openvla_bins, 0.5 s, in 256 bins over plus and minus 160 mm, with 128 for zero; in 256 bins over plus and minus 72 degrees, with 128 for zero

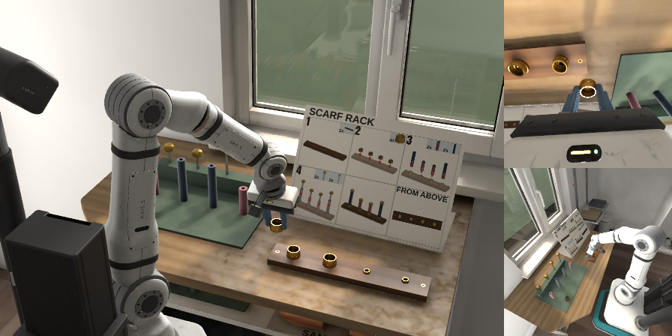R 60 131 1651, 12 67 73, -93 -18 31, 31. Base. Camera 1038, -1 -86 -51

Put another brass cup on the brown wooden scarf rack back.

203 147 92 128 128 128 0 128 128 128
